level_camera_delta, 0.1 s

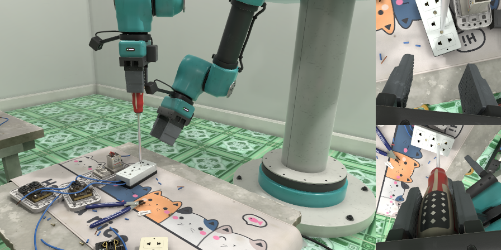R -117 138 699, 0 100 0, 7 0 100, 35. L -63 280 736, -44 83 -34, -48 10 87, 56. Camera 660, 0 32 95, 100 -1 0

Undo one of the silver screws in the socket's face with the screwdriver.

R500500500500552500466 L500500500
